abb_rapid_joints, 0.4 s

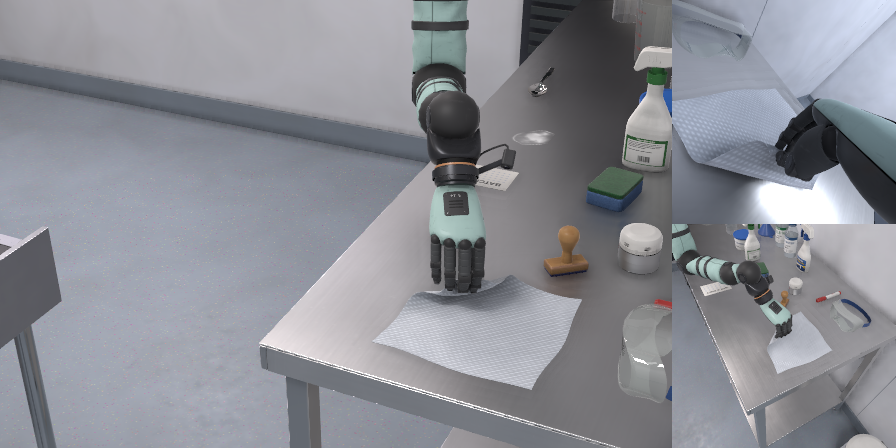R joints -23 8 104 -9 -72 5, 467 239 44, 4 3 -100, 89 45 5, 0, tips 15 45 121, 21 58 124, 5 56 124, -11 54 122, -30 56 109. Torso joints 380. Base. Camera 1666 658 861, -77 -40 -50, -45 89 -2
MoveAbsJ [-23.2,7.8,104.4,-8.6,-72.3,5.5], vmax, fine, tool0;
g_MoveTo 0.0;
Set_thumb [14.8,45.4,121.2];
Set_index [21.4,57.9,124.3];
Set_middle [5.0,56.4,124.0];
Set_ring [-11.4,54.2,121.6];
Set_little [-29.9,55.7,109.5];
Set_torso [379.9];
Set_base [0.0,0.0,0.0];

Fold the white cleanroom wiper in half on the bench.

MoveAbsJ [-33.7,12.7,98.7,32.7,-68.8,-18.0], vmax, fine, tool0;
Set_thumb [16.5,53.7,117.9];
Set_index [20.5,51.4,122.2];
Set_middle [5.0,54.5,123.1];
Set_ring [-11.6,55.0,121.6];
Set_little [-30.3,56.6,109.5];
